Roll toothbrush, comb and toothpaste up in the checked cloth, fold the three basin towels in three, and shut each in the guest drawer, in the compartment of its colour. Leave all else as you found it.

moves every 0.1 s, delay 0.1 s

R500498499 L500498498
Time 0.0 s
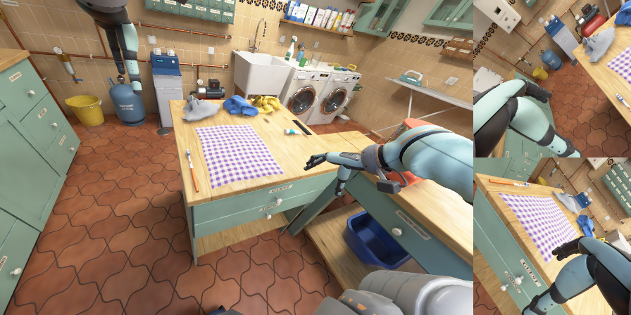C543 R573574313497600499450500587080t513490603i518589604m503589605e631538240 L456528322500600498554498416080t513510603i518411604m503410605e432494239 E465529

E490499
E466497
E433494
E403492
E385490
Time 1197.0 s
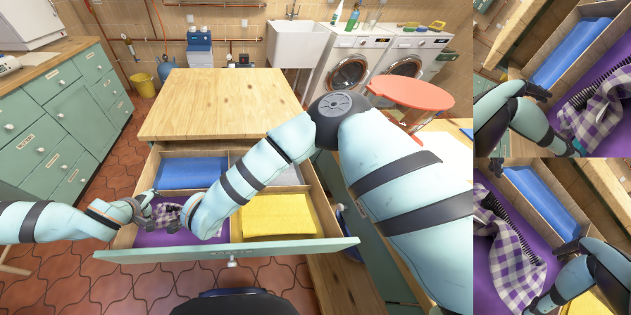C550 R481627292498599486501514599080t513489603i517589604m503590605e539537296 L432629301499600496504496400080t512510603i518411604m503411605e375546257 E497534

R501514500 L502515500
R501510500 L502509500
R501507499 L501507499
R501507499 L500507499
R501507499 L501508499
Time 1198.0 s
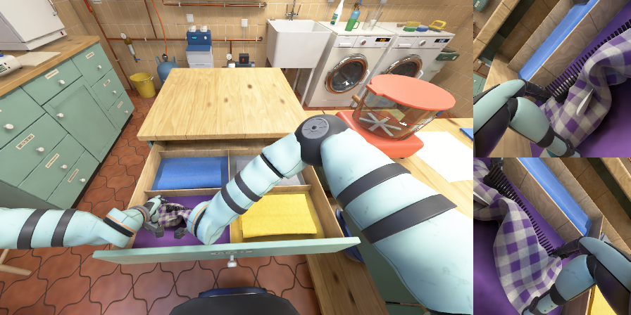C550 R482638292498599486501514599080t513489603i517589604m503590605e538547296 L432641301499600496504496400080t512511603i518411604m503411605e377555260 E497534

R501499499i500495501m500495500 Li499504501m500505500
Rt500505501m500495500 L502498499m500505500
Rt500504501i500499500m500499500 Lt500497501m500501501
R500499499t500501500i500499500m500498500 Lt500492501i500504501m500502500
Lt500490501i500505501m500502500
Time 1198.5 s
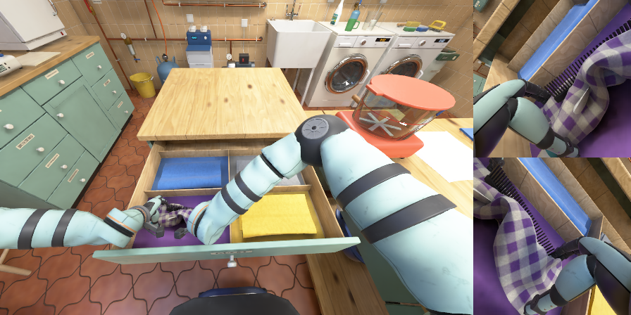C550 R482638292498599486501514599076t513496605i517584605m503586605e538547296 L433641301499600496504496400077t512505604i517415605m503415605e377555260 E497534

Rt500499500 Lt501490501i500505501m500503500
Rt500503500i500498500m500497500 Lt501492500i500505501m500503500
Rt500506500i500496500m500494500 Lt500494500i500505500m500503500
R501499499t500505500i500496500 L501497499t500495500m500504500
Rt500503500i500496500m500495500 Lt500495500i500504500m500504500
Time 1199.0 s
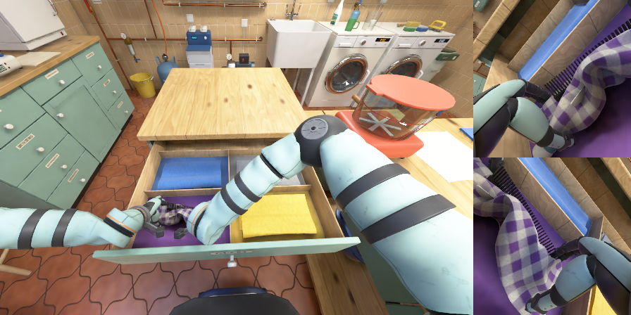C550 R481638292498599486501514599068t513500605i517580606m503581605e538547296 L433641301499600496504496400059t513493605i517423607m503419605e377555260 E497534

Rt500503500i500498500m500498500 Lt500495500i500504500m500504500
Rt500508500i500496500m500497500 Lt500496499m500504500
Rt500503500m500496500 Lt500496499i500504499
R501499499t500505500i501496500m500495500 Lt500495499i500505499m500504500
R501500499i501496500m500495500 L500498499t500494499i500506499m500505499
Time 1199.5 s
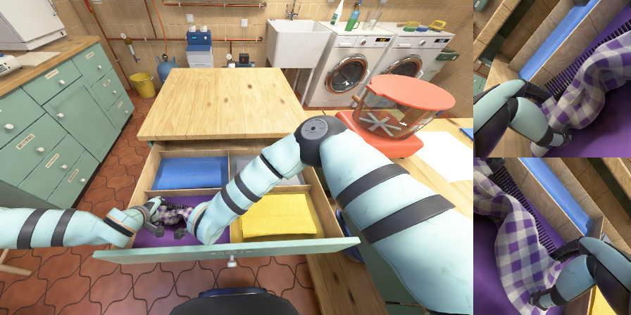C550 R481639292498599486501514599057t513506605i517575606m503575605e538547296 L433640301499600496504496400049t513487605i517427606m503424605e377555260 E497534

Ri500496500 Lt500494499i500506499m500506499
Rt500503500i500499500m500499500 Lm500505500
Rt500507500i500496500m500498500 Lt500498500m500504500
Rt500503500i500496500m500496500 Lt500497500i500503500m500504500
Rt500504500m500495500 Lt501494499i500506500m500505500
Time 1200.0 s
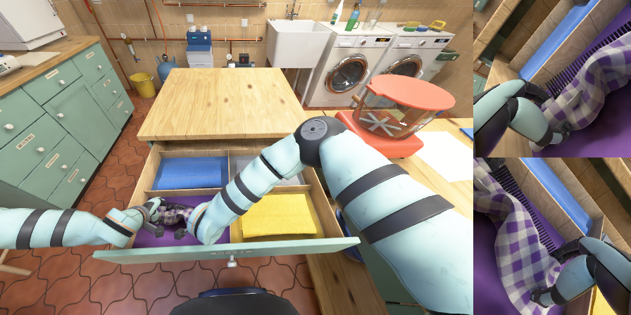C550 R481639292498599486501514599047t513511605i518571606m503571605e538548296 L432640301499600496504496400039t513483604i517432605m503431605e377554259 E497534

Rt500505500i500494500m500493500 Lt501492499
R501499500t500504500i500489500m500490500 L501499499i500506500m500504500
Rt500506500i500488500m500493500
R502500500t500509500i500487500m500491500 Lt500493499i500506500m500504500
Rt500504500i500494500m500495500 Lt500493499i500506500
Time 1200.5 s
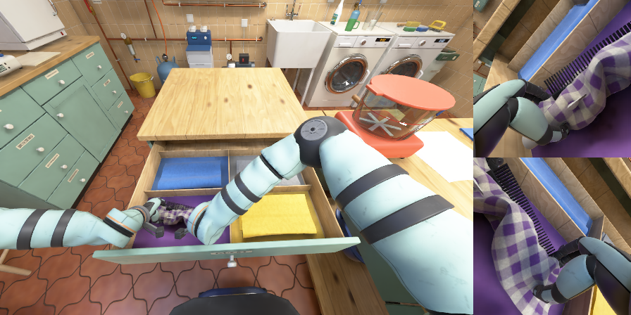C550 R482639292498599486501514599030t513517605i518559606m503560605e538548296 L433641301499600496504496400031t513480604i517436605m503435605e377555259 E497534

R500499499t500504500i500493500m500495500 Li500506499m500503500
R500499499t500504500i500493500m500495500 Lt500493499i500506499m500503499
Rt500505500m500495500 Li500505499m500503499
R501499499t500505500i500493499m500495500 Lt500495499
Rt500506500i500493499m500495500 Lt501495499i500505499m500502500
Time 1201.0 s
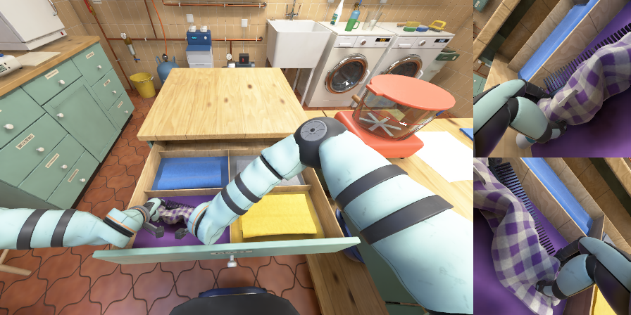C550 R482640293498599486501514599014t513524605i518549606m503552605e538548296 L433641301499600496504496400021t513474603i518440605m503440604e377555259 E497534

Rt500506500i500493499m500495500 Lm500502500
Rt500506499i500494499m500495500
Rt500507500i500494499m500495500
Rt500508499i500494498m500495500
Rt500503499m500494499 Lm500501500
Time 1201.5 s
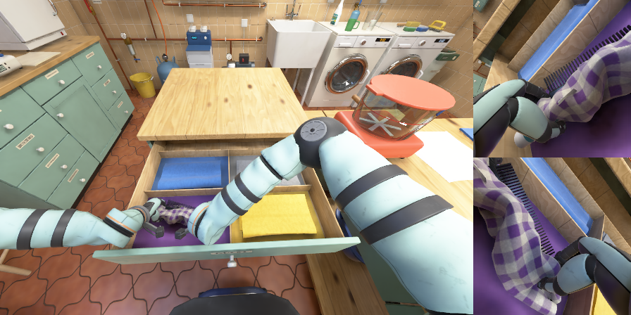C550 R482640292498599486501514599005t512527605i519544606m503546606e538548296 L433641301499600496504496400019t513473603i518441605m503441604e377555259 E497534

Ri499498500m500494500
Rm500494500 Li500505499
R501499499t501509498i499497499m500499499 L502498499
R502499499t502513497i499494498m501498498 L503498500t501496499
Rt502517496i499493497m501498497
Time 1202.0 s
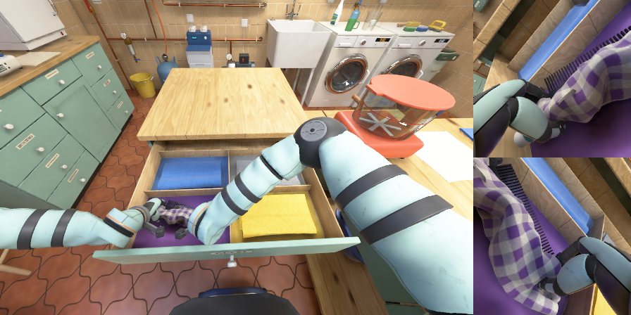C550 R482640292498599486501514599002t512527605i518542605m503542606e538548296 L433640301499600496504496400019t513473603i518441605m503442604e377555260 E497534

hold
L501498499
hold
hold
R501493501 L501492498
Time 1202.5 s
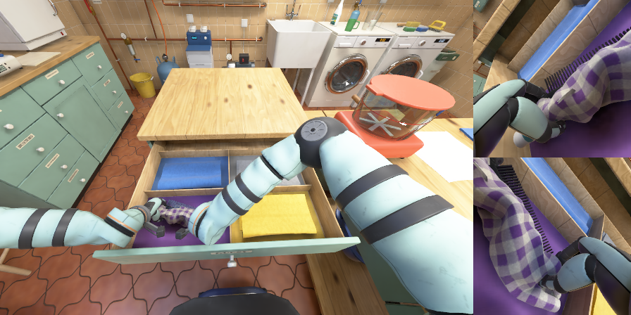C550 R482640292498599486501514599001t512530605i518544606m504543606e538548297 L433640301499600496504496400018t513473603i518441605m503442604e378555260 E497534

R501487502 L502486498e500490501
R501485501 L502484498
R501484501 L502484499
R500482503502500500500 L501482500
R500480505504500500500 L501479500
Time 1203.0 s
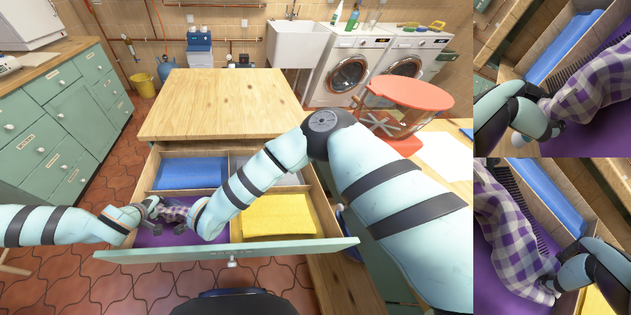C550 R482633294498599487501513599001t512530605i518544606m504544606e540544297 L433634301499600496504496400018t513473603i518441605m503442604e377551259 E497534

R500479504505500500500 L501478501
R501480504504500501500 L501481501
R501488502502500501500 L501488500
R501495500 L501495499
hold
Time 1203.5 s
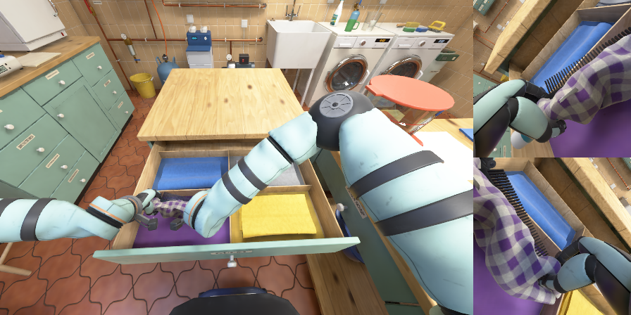C550 R482625296497600493501507600001t512530605i518544606m504544606e540537297 L434626301499600496504496400018t513473603i518441604m503442604e376545258 E497534

hold
hold
R501486504503499500500 L501484503501500500500
R501473510504498500500 L502470507502500500500
R501470513504498500500 L502468509503500501500
R502471513505498500500 L502471511
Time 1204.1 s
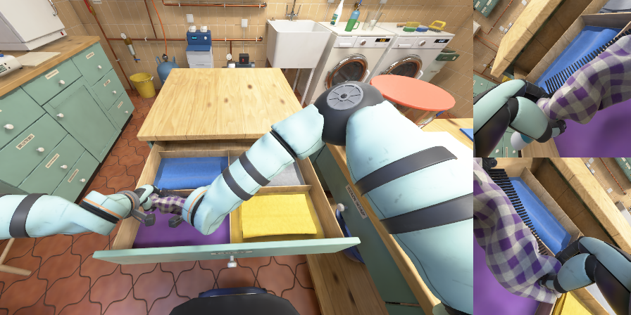C550 R482620299497600496500504600001t512530605i518544606m504544606e542532296 L434619303499600498504498400018t513472603i518441604m503442604e375541256 E497534

R502472513505498501500e508481497 L502473511502500500500e502485500
R501473514504498501500 L503473512503500500500
R503474519504499500500 L504474517503500500500
R506476525504500500500 L505475523503500500500
R507478527504500500500 L506477526503500500500
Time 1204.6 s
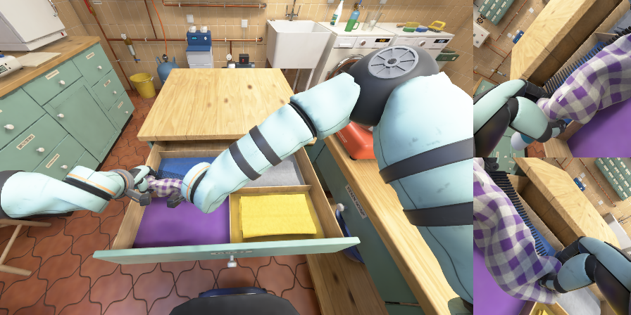C550 R483605308497600504496495600001t512530605i518544606m504544606e547522295 L435605311499600503504503400018t514472603i518441604m503442604e376534256 E497534

R507478528504500501500 L506479527504500500500
R506478527504500501500 L505480526504500501500
R505478526504500500500 L504479526504500501500
R505479525504500500500 L505477527504500500500
R505482527504500501500 L506476528504500500500e511493513
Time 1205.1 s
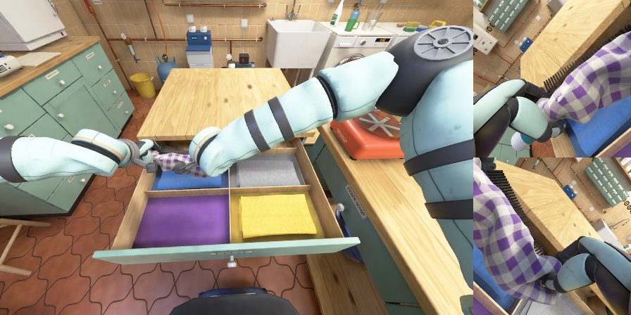C550 R486594324496599511496489599001t512530605i518544606m504544606e555518294 L437594326498600509504509400017t514472603i518442604m503442604e380531261 E497534

R506488532503500501500 L507483532504500500500
R507493538503500501500 L508491537504500500500
R507497541504500501500 L507497540504500501500t500496500
R507497541504500500500 L507497541504500501500
R507497540505500500500 L507496541505500500500m500501500
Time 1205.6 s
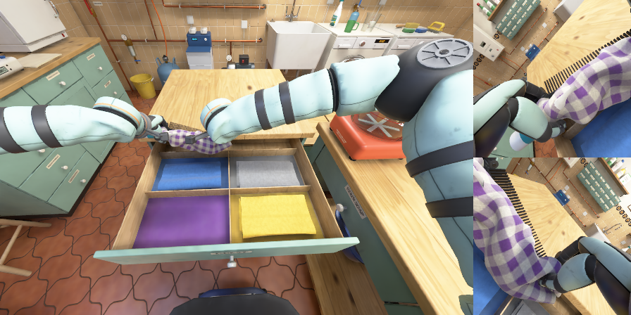C550 R489589344495598517496483598001t512530605i518544606m504544606e558522295 L441587346498599515504515401017t514472603i518442604m503442604e387532271 E497534

R507496539505500501500e495514504 L508495540505500500500i500505500e522507522
R506496540504500501500e492514504 L508496540504500500500t500496499e525507522
R506497540504500501500e489518504 L507498539504500500500m500501500e525510521
R504502533e487520503 L504503531504500500500t500495499i499506499m500502500
R502506525e486520503 L501508523
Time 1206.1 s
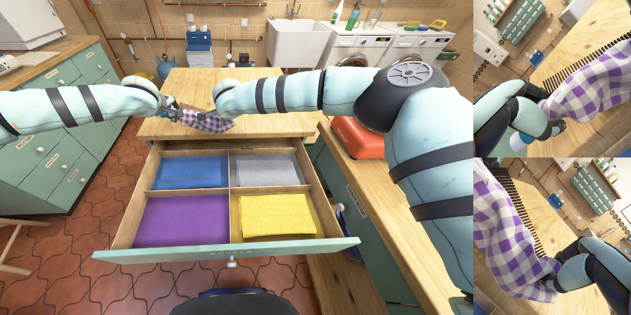C550 R493588367495597523497477597001t512531605i518544606m504544606e555528297 L445585369498598521504521402016t513472603i518442605m504443604e400534281 E497534

R501509521502500501500e485521502 L500510520t500495499
R501511521 L500512520502500501500i500506499m500501500
R500510521502500500500 L500510520
R500511518502500500500 L500511518t500495499m500501500
R500509510 L500510511501500500500t500495499m500501500
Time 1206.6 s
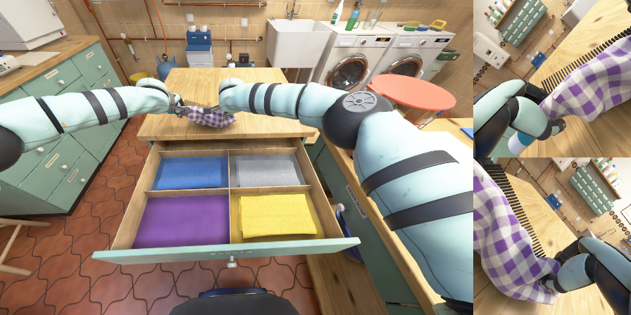C550 R494593381495597525497475597001t512531605i518544606m504544606e547539298 L445591382498597523504523403013t513470603i518444605m504445604e408540287 E497534

R499509501 L500510503i500506499
R500509497 L500509499m500501500
R501508497 L500509499t501495499
R501508498 L501510499m500501500
R501509498 L501509499
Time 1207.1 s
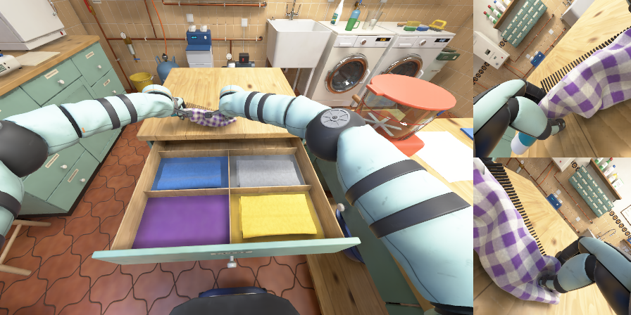C550 R493599384495596526497474596001t512531605i518544606m504544606e543545297 L445597386498597524504524403012t513470603i518444605m504446605e412545289 E497534

R501505498 L500504499t500494498
Lm500502499
Li499506498
hold
Lm500501500
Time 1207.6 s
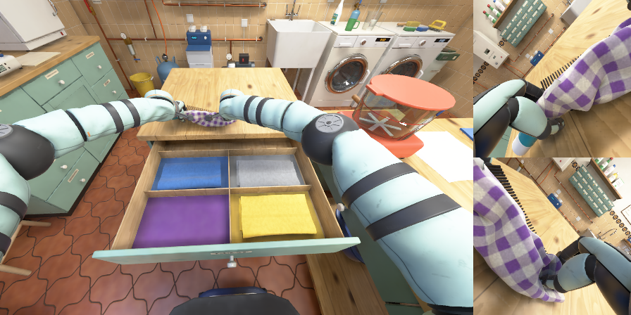C550 R493601385495596526497474596001t512531605i518544606m504544606e542547297 L445600386498597524504524403010t513468603i518445605m504447604e412547289 E497534

hold
hold
Li500503500
hold
hold
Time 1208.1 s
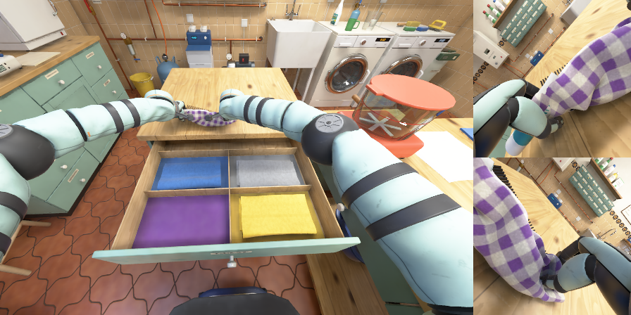C550 R493601385495596526497474596001t512531605i518544606m504544606e542547297 L445600386498597524504524403005t513466602i517448604m504448604e412547289 E497534

hold
Lm500501500
hold
Rt501511496i499492497m500496498 Lt500498500i500503499
R501500497499500500500t501506498i500498499m500500499 L501498499
Rt501500499i500503499m500504499 L501498499499500500500t500499500i500502499
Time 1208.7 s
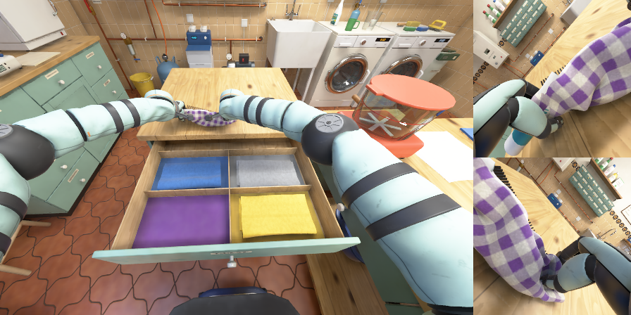C550 R493601385495596526497474596001t512531605i518544606m504544606e542547297 L445600386498597524504524403004t513466602i517449604m504448604e412547289 E497534

R500499497499499500500t501493499i500510499m500510499 L502497499t500503501i500499500m500499500
Rt501497500i500505499m500504499 L502497498499500500500t500512502i500494501m500494501
R501498497499500500500t501491500i500509499m500508500 L501497498499500500500t500515502i501492501m500492501
R502497497t500493501i500504500m500503500 L500497498499500500500t500513502m500494501
R502497497499500500500t500487500i500508500m500508500 L500497498499500500500t500515500i500491500m500492500
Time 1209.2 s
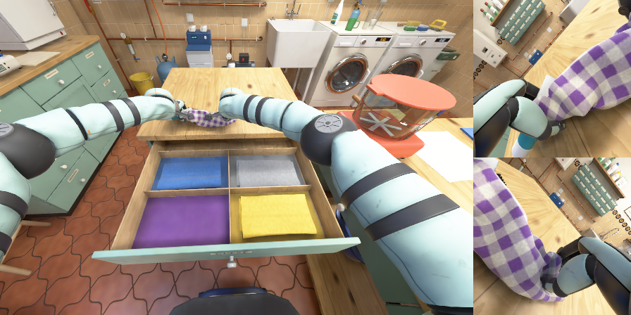C550 R493601384495597524496476597010t513529604i518552605m504552605e541547297 L445600386498597522504522403017t513474604i517445605m504444605e413546289 E497534

Rt500491500i500504500m500504500 L500497498499500500500t500509500i500496501m500497500
R502497497499500500500t500486499i500508500m500508500 L501497498499500500500t500509500i500493501m500493500
Rt500491500i500504500m500504500 L501497498499500500500t500501500i500498500m500498500
R502498497499500500500t500487499i500508500m500508500 L501497499499500500500t500504500i500493500m500493500
R502495497t500492500i500505500m500505500 L501494498499500500500t500501500i500496500m500496500
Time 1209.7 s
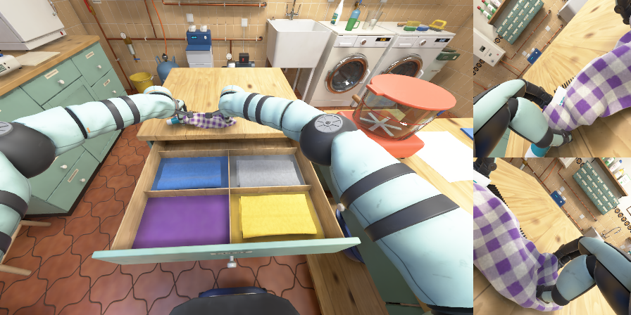C550 R493601384495597522496478597034t513514604i518561605m504561605e541547297 L445600386498598520504520402040t513489605i518436606m504436605e413546289 E497534

R503489497t501488500i500509500m500510500 L500488497t500507500i500492500m500492500
R503484496t500496500i500505500m500506500 L499485497t500503500i500497500m500497500
R502483496t500497501i500507500m500508500 L499485496t500505500i500495500m500495500
R502484496i500505500 L500485496t500503500
R502484495t500500501 L500485497t500503500i500497500m500497500e503492501
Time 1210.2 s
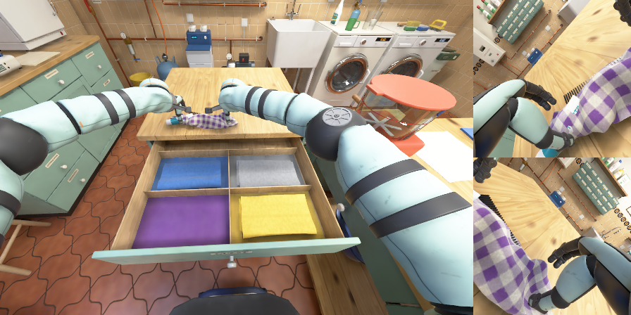C550 R494595384495598521496478598054t513504604i518570605m504571605e543544297 L445594385498598519504519402051t513493605i518429606m503429605e412543289 E497534

R504482492499500500500 L498483495499500500500m500498500
R507479486497500500500 L495478488497500500500
R509477483495500500500e514481500 L493476483496500500500
R508476483495500500500 L492475482495500500500
R506481487496500499500 L493480485496500500500
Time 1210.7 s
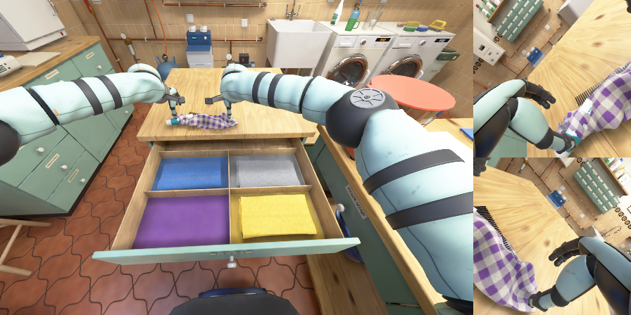C550 R496586379495598518496482598058t513504605i518574605m504574605e550535297 L442585381498599516504516401057t513496605i518426606m503426605e408536286 E497534

R503491493 L497491492
hold
hold
hold
L501497498
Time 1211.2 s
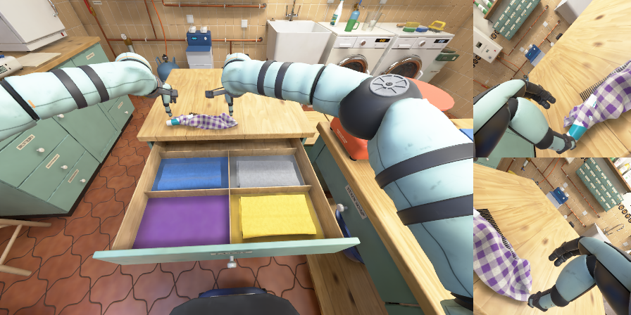C550 R497582376496599514496486599058t513504605i518574605m503574605e552532297 L440581378498599512504512401057t513496605i518426606m503426605e405534284 E497534

hold
R502497497 L501497498
L501497498
hold
hold
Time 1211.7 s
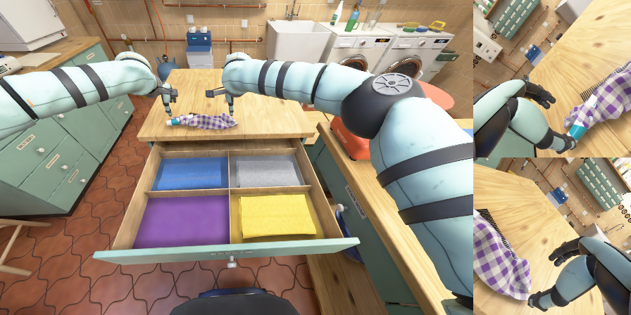C550 R497581376496599514496486599058t513504605i518574605m504574605e553531297 L440580378498599512504512401057t513496605i518426606m503426605e405533284 E497534

B499500500
B490501500
B475502500
B463503500
L500492491 B458503500
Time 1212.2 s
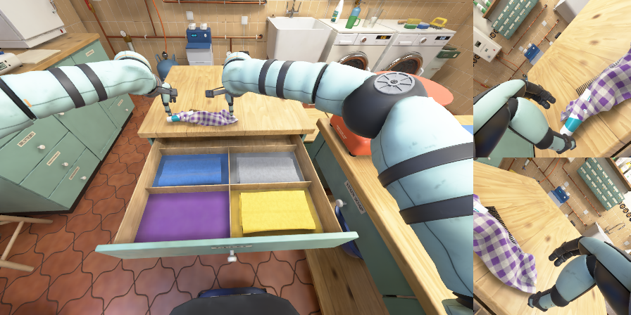C551 R497582375496599513496487599058t513504605i518574605m504574605e553530296 L440581376498599512504512401057t513496605i518426606m503426605e405532283 E497534

B461503499
B474502499
hold
hold
hold
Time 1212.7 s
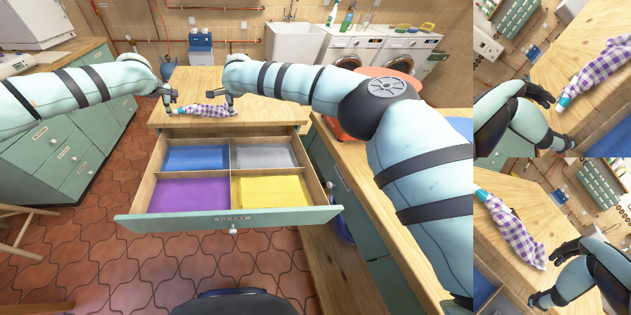C550 R497581377496599514496486599058t513504605i518574605m503574605e552533299 L440580379498599513504513401057t513496605i518426606m503426605e406534287 E497534

hold
hold
hold
hold
hold
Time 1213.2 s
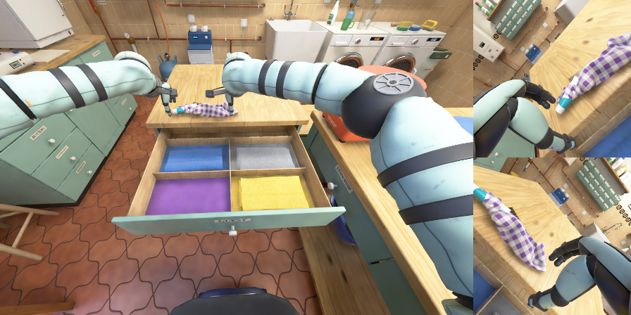C550 R497581376496599514496485599058t513504605i518574605m503574605e553531298 L440580378498599513504513401057t513496605i518426606m503426605e405533285 E497534

hold
hold
R510496489498499500500 L507500484500507501500
R519497481495497499500 L514503472501514501500i500499500
R523497478494496499500 L516502469501517501500i500501500
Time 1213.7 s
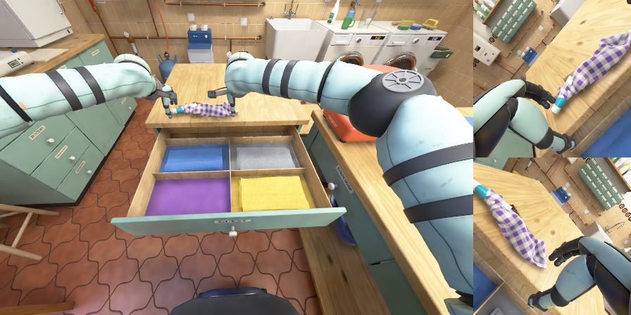C550 R500581373496599512495488599058t513504605i518574605m504574605e556530297 L442581374498599513497513401057t513496605i518426606m503426605e403533283 E497534

R524498478494497499500 L515501469500517501500i500499500
R523499479493497499500 L514501469499517501500t500496500i500502500m500502500
R522498480493496499500 L514501469499518501500t500499500i500501500m500501500
R522497480493496499500 L515502468500517500500t500497500m500501500
R523498480493497499500 L517502468500517500500t500501500
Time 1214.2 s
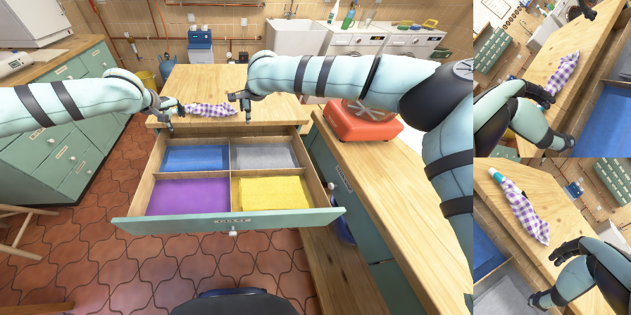C550 R512581362498600500487499599058t513504605i518574605m504574605e572526295 L450582358500599514465513407055t513494605i518427606m503427605e393533276 E497534

R523498480494497499500 L518501469499517501500
R523498480494497499500 L517502469499517501500t500501500i500501500m500501500e495497494
R522499480493497499500 L517502467500518501500e495498494
R519498481493497499500 L516502468500516501500
R512498488496498499500 L509501480499510500500
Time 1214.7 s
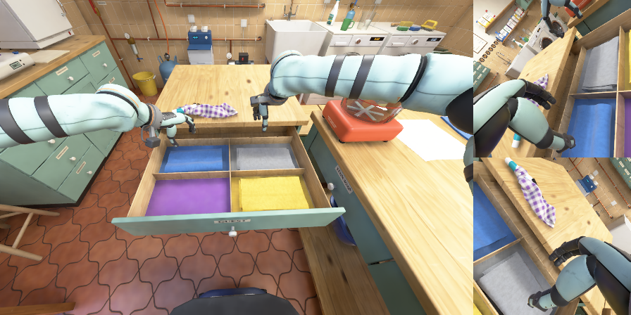C550 R524581352500599489482511598058t513504605i518574605m504574605e585524291 L459584342503599514437513424054t513494605i518427606m503427605e387533271 E497534

R504498495
hold
L500499499500500500500
hold
hold
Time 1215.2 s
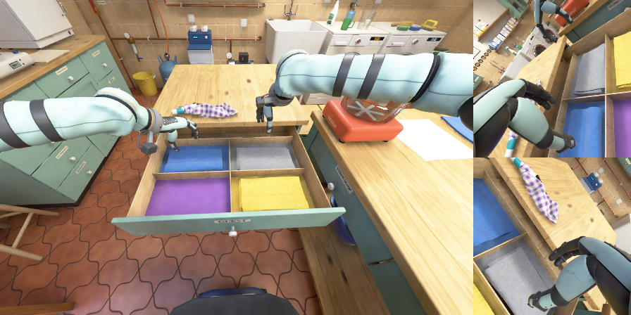C550 R526580349500599487481513597058t513504605i518574605m504574605e588523289 L461585339504599514432513427054t513494605i518427606m503427605e386533270 E497534

hold
hold
R500499500 L501500500
hold
R500499499 L500499499
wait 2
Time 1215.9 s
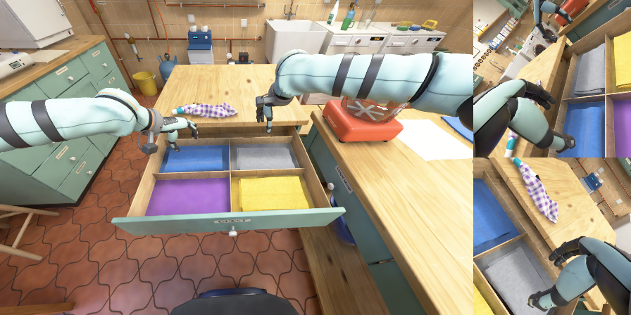C550 R526580350500599487481513597058t513504605i518574605m504574605e587524289 L461585339504599513432512427054t513494605i518427606m503427605e386533270 E497534

L513502485501507501500
L525505471501514503500
L528505467501517503500
L527505467501517503500
L527505466501517503500
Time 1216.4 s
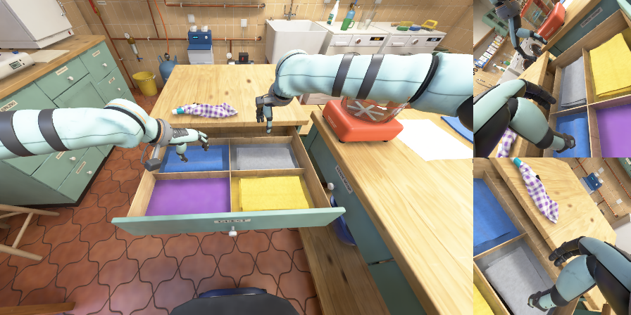C550 R526580350500599487481513597058t513504605i518574605m504574605e587524289 L471588328503599515419511443054t513494605i518427606m503427605e387534271 E497534

L527505465501517503500
L527507466501517503500
L527509467501516503500i500499500
L524511464502513503500t500496500i500502500m500502500
L521514461504511504500t500499500i500501500m500501500
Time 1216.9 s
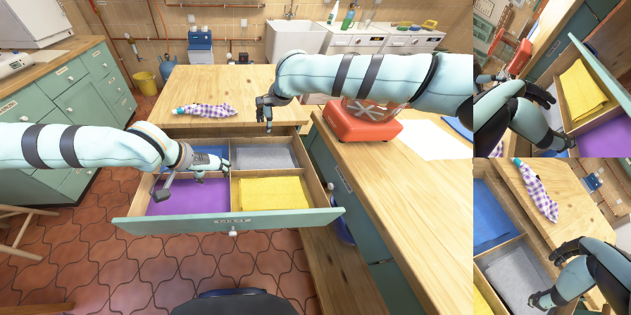C550 R526581350500599487481513597058t513504605i518574605m504574605e587524289 L487592310501599517405506471054t513494605i518427606m503427605e392536277 E497534

L520517462504510504500t500497500i500502500m500501500e517511515
Re497499501 L519518464504509504500t500501500i500500499
L518518464504509505500
L515518466505508505500t500501500
L509519478509505503500
